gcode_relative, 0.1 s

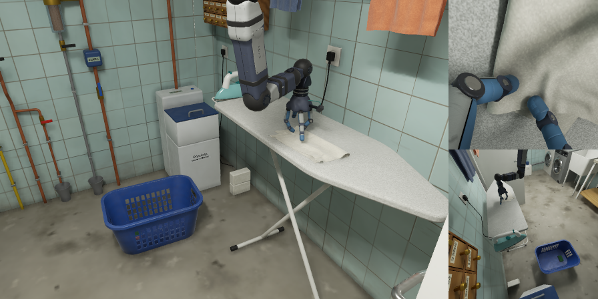R 329 37 895, 0 0 -100, -75 66 0, 18, tips 0 -17 146, 115 0 129, 0 17 147, -112 0 131. Base. Camera -662 -754 1466, 54 70 -47, 79 -62 -2

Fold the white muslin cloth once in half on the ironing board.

G91 G1 X4.6 Y0.4 Z0.1 A0.0 B0.0 C0.0 S18.6
